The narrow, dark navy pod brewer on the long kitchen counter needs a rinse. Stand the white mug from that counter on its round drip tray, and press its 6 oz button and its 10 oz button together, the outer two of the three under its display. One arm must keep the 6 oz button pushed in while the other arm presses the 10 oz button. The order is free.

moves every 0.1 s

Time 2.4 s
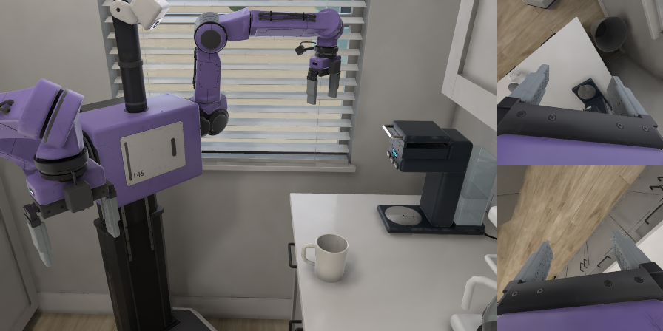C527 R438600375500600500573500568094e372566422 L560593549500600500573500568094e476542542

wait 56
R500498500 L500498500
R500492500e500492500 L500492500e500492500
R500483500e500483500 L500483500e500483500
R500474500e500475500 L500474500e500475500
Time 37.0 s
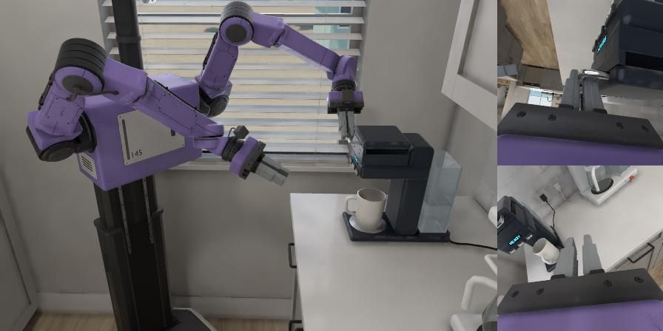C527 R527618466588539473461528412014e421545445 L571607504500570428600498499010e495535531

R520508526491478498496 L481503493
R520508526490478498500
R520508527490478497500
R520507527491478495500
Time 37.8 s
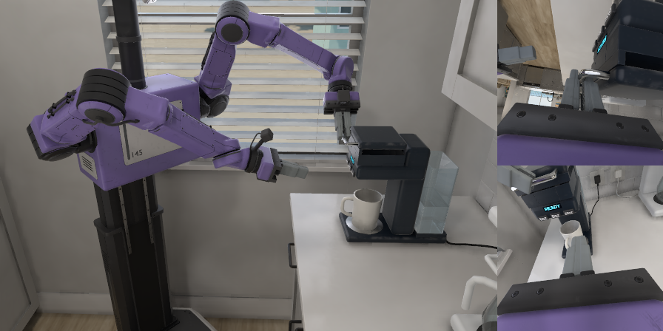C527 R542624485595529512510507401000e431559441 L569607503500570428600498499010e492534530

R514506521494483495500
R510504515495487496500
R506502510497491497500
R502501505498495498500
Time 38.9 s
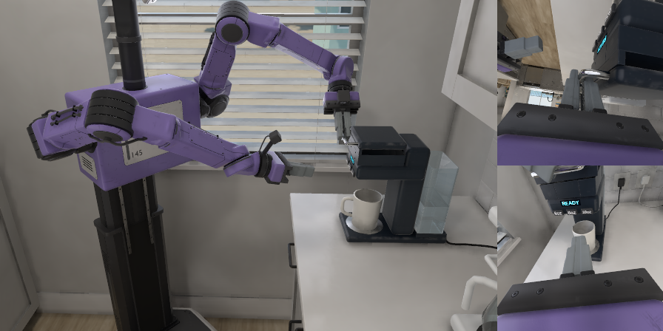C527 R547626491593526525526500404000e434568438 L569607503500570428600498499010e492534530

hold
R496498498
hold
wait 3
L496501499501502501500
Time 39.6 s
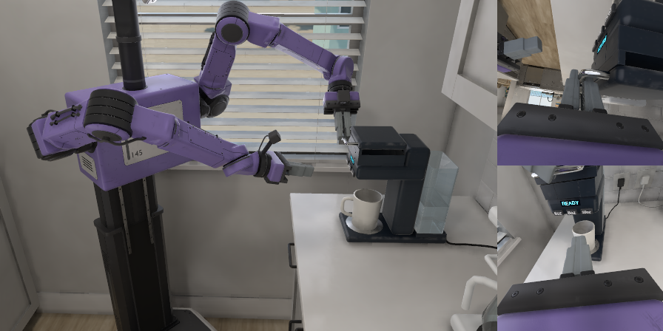C527 R546626491593526525526500404000e434567438 L569607503500570428600499499010e492534530

L499500500500500500515
L500499500500500500513
hold
hold
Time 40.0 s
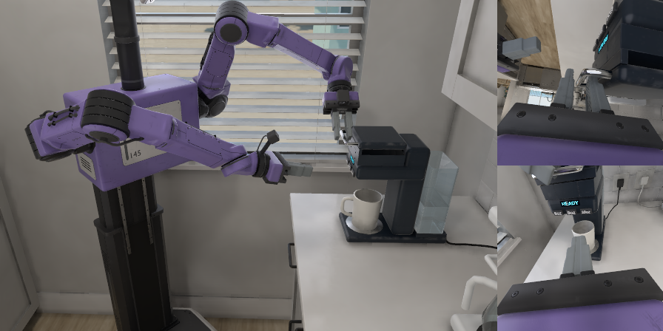C527 R545625490593526525526500403000e434567438 L568606503500570428600498499023e492535530

hold
R503501501 L501497504
R506501501 L499492509500501500500
R511502502 L498484516500501501503
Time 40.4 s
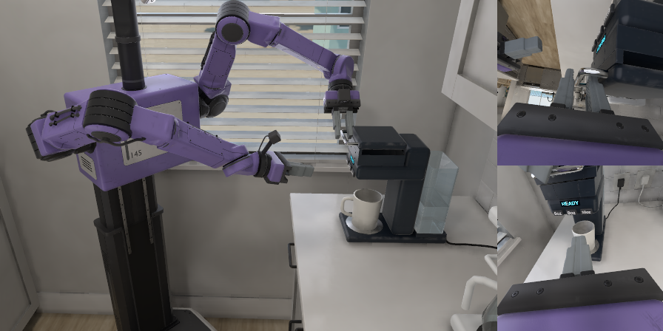C527 R546626490593526525526500404000e434568438 L569606504500570428600499498023e493534531

R517504504 L497481523498502501492
R520505505 L493484527493501501500
R522506505 L489491528488499501494e500492520
R522505505 L485504524485496501500e502497508
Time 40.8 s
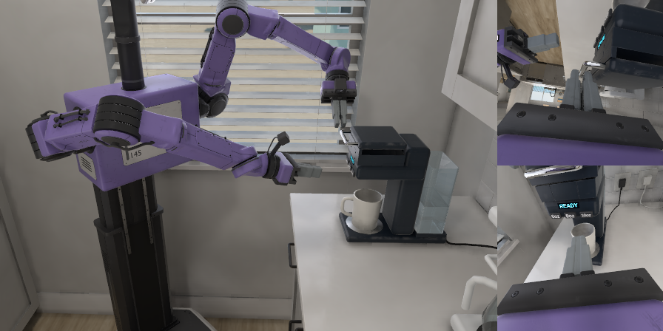C527 R553627492593526525526500404000e438571441 L567600513499565424600499498008e492531538

R521506504 L486516518484493501500e507503497
R521506503 L490532510487490500500e513507493
R522506503500501500500 L496544504489487499492e519510493
R522506504 L500552500492485499500
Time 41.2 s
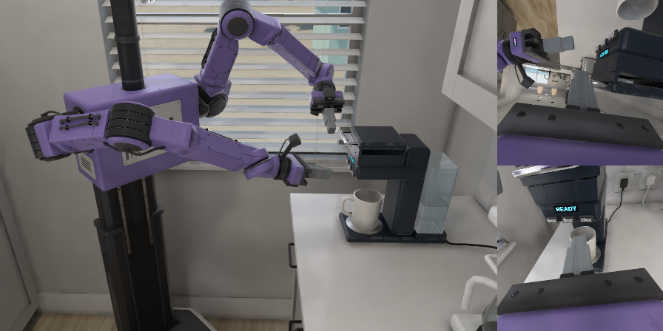C527 R560629493593526525526500403000e443576445 L563609517507552415600500508000e496533537

R521505505 L503553498493484499500
R517504504 L506548494494483499500
R512503502 L508541490495483499500
L508530488497486499500
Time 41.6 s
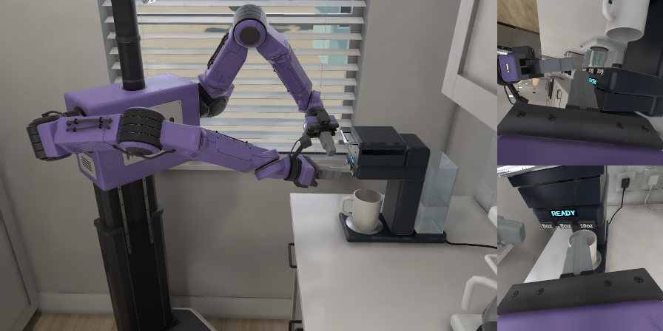C527 R567631495593526525526500403000e446581449 L565626516524544414596500527000e504538534

L507520490498490499500
R500500500 L504510494499494499500
L502504497
hold
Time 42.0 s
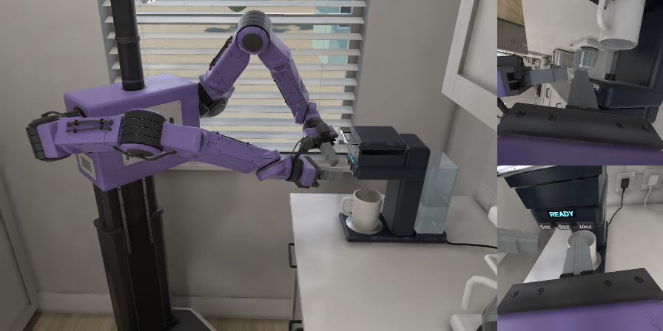C527 R567631495593526525526500403000e446581450 L567631513533542415593500536000e507541531

hold
hold
hold
hold
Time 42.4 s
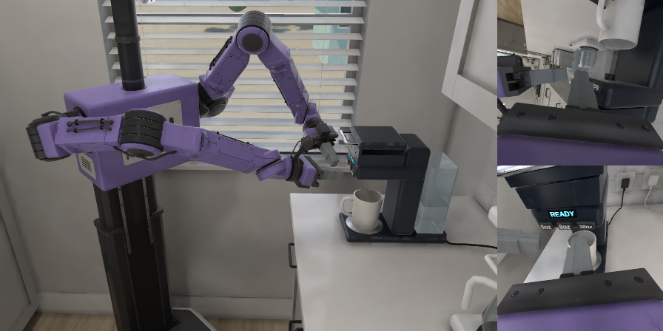C527 R567631495593526525526500403000e446581450 L567631513533542416593500536000e506541531

hold
R501501501
R502501501
hold
hold
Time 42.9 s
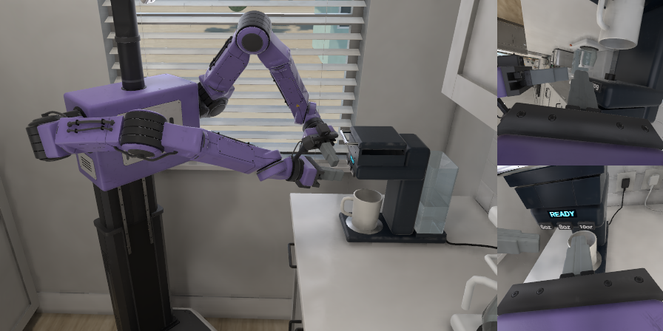C527 R568631495593526525526500403000e447582450 L567631513533542416593500536000e506541531

hold
hold
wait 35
Re500511493
Re498519487
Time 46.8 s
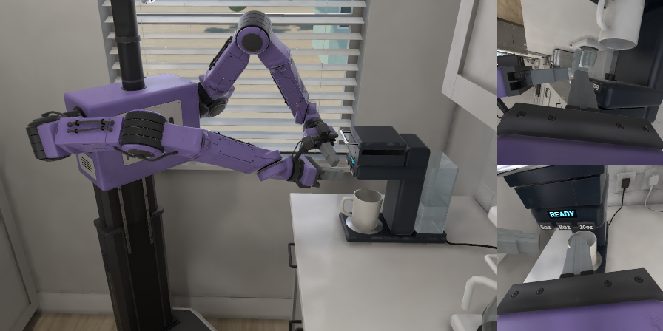C527 R568631495593526525526500403000e447583450 L567631513533542416593500536000e506541531

Re498525485
Re496526485
Re496527487
Re496530488
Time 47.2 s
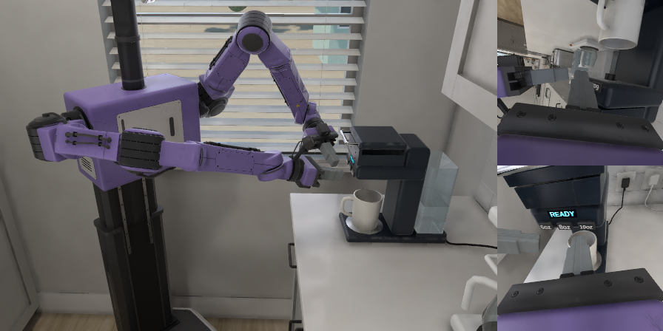C527 R568631495593526525525500403000e445591445 L567631513533542416593500536000e507541531

Re496531491
Re496533493
R499499500500500499500e496533495
R500500500e495529497 L503500501
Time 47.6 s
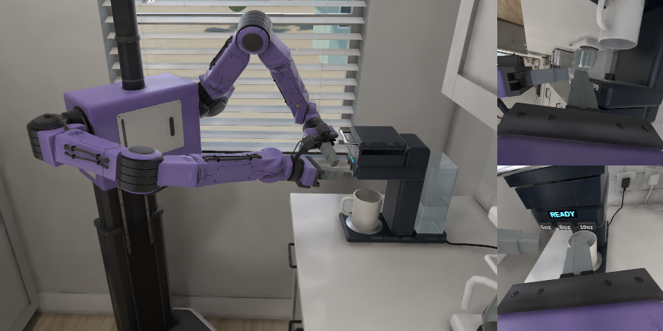C527 R568631495593526525525500403000e444601442 L567631513533542416593500536000e507541531

R501499501e499519501 L508499501
R503499502 L512499501
R504499502 L514500501
R504500501 L513500501
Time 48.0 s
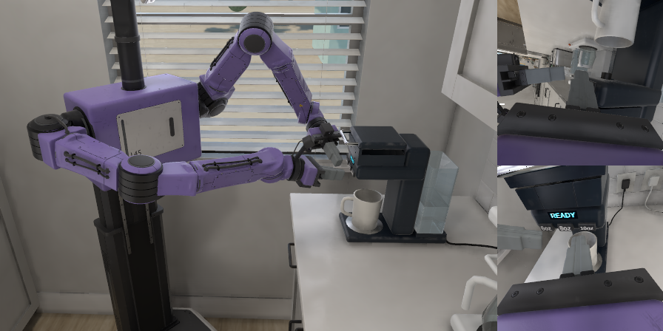C527 R569631496593526525526500403000e444606443 L570631513533542415593500536000e508542532

R504500499 L510500500
R504500499 L507499500
R504500500 L505500499
R506500500 L504500500
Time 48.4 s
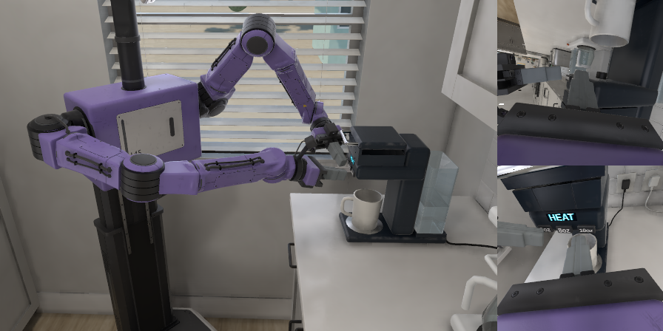C527 R570631495593526525525500403000e445606444 L573631513533542416593500536000e510543532

R508500500
R510500500
R510500499
R509500500
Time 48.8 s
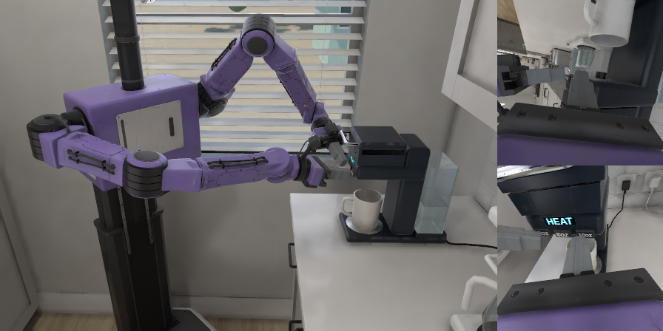C527 R573631495593526525525500403000e446605447 L573631513533542415593500536000e510543532

R507500499
R505500500 L503500499
R504500500
hold
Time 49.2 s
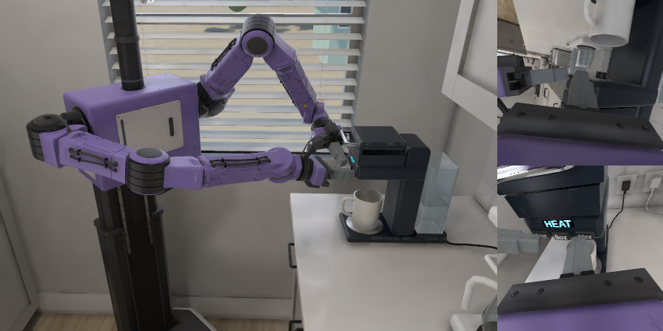C527 R574631495593526524525500403000e447604449 L574631513533542415593500536000e510543532

L502500500
hold
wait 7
R497501500 L501500500
R491500500 L498500500
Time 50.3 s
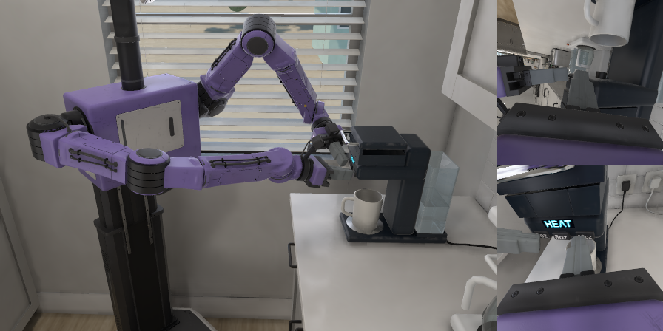C527 R574631495594526524525500403000e447604449 L574631513533542415593500536000e510543532

R479499498 L492499501500500500500
R468496496 L484496503500502501500
R457492492 L477488507502506501500
R450488489500500500528 L473478510503511501514
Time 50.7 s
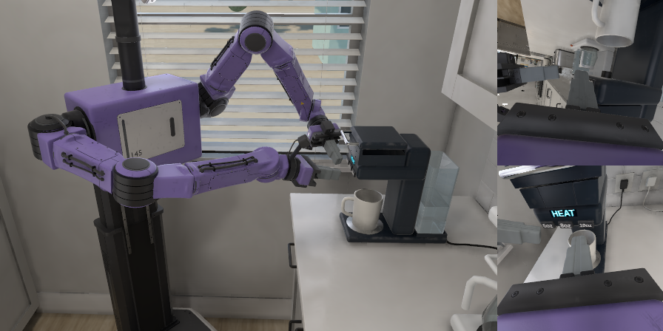C527 R565630494593526524525500403000e441606439 L570630514530543415594500534000e508541533

R447486486 L477466511504515501506
R448485483500500500540 L483457510505517501506
R450486481501499500540 L491450508506517501500
R453487479501499500540 L496447504508516501505
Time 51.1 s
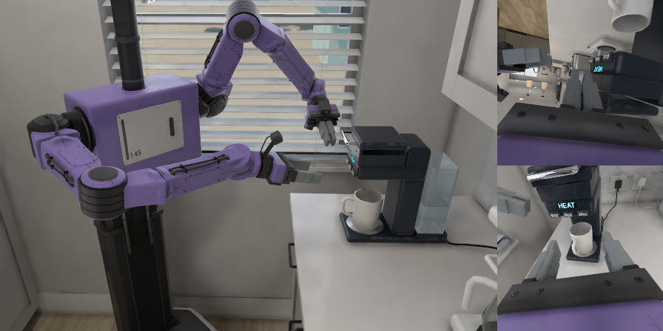C527 R548625489594526524525500403067e430604425 L563616518515548413599500517007e499534537

R461489481500500500527 L501450499509514501500
R471491486500500500500 L504457492511512501507
R483495492 L510471485514509501500
L515484479516506501503
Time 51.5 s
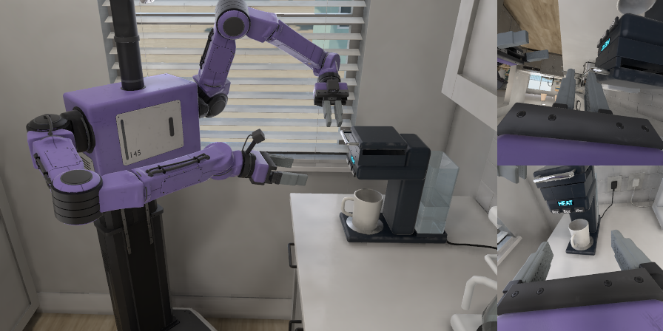C527 R536622483594525524525500403094e420602417 L565600515501561420600500501022e492532536

L515494479515503500500
L512498482512501500500
L507500490
hold
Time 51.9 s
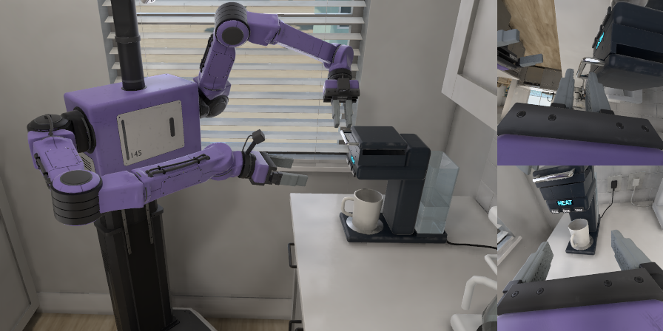C527 R536622483593526525525500403094e420602417 L569600509499571429600500499022e492535528

L500499500
hold
hold
hold
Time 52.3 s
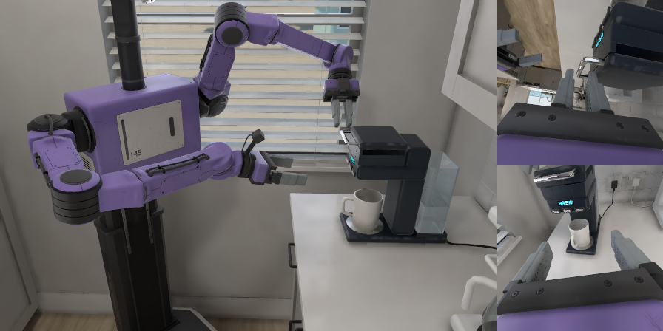C527 R536622483593526525525500403094e420602417 L569600510499571429600500499022e492536528

L500501499
L499504496
L499509492
L499514487
